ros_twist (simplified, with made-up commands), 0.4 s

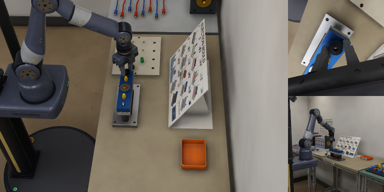R 467 69 143, 0 0 -100, 64 77 0, 33. Base. Camera 698 -1220 1523, -8 64 -77, 100 8 -4

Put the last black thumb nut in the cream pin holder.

twist: {linear: {x: 0.000, y: -0.002, z: 0.000}, angular: {x: 0.00, y: 0.00, z: -0.38}}
gripper: {position: 0.022}
cmd_vel: {linear: {x: 0.000, y: 0.000}, angular: {z: 0.000}}
